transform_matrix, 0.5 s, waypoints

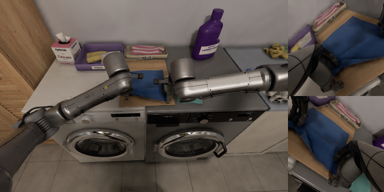R 580 -109 36, -15 -1 -99, 99 5 -15, 49, tips 13 18 134, 25 83 135, 7 84 135, -11 84 132. L 603 81 35, -17 0 -99, -99 0 17, 49, tips 13 -18 134, 25 -83 136, 7 -84 135, -12 -84 132. Base. Head 0 49. Camera 134 -1 552, 66 0 -76, 0 -100 0
right matrix: -0.049 0.988 -0.150 0.580 0.999 0.048 -0.010 -0.109 -0.003 -0.150 -0.989 0.036; gripper: 0.049; thumb: 0.013 0.018 0.134; index: 0.025 0.083 0.135; middle: 0.007 0.084 0.135; ring: -0.011 0.084 0.132
left matrix: -0.004 -0.986 -0.169 0.603 -1.000 0.004 0.003 0.081 -0.002 0.169 -0.986 0.035; gripper: 0.049; thumb: 0.013 -0.018 0.134; index: 0.025 -0.083 0.136; middle: 0.007 -0.084 0.135; ring: -0.012 -0.084 0.132
base: 0.000 0.000 0.000
head: 0.000 0.851

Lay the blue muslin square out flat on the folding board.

right matrix: -0.049 0.987 -0.150 0.581 0.999 0.048 -0.010 -0.108 -0.003 -0.150 -0.989 0.037; middle: 0.007 0.083 0.135
left matrix: 0.004 -0.979 -0.203 0.506 -1.000 -0.004 0.001 0.082 -0.001 0.203 -0.979 0.033; gripper: 0.050; index: 0.025 -0.084 0.135
